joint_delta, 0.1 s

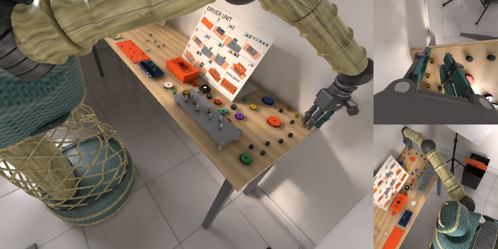R joints 116 28 -13 54 0 -60 81, 857 -695 48, -2 1 -100, -93 37 2, 32. Torso joints 562. Base. Camera 128 -789 568, 42 50 -75, 81 -58 7

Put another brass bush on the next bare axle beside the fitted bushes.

R489501504493503508500501 B500500500
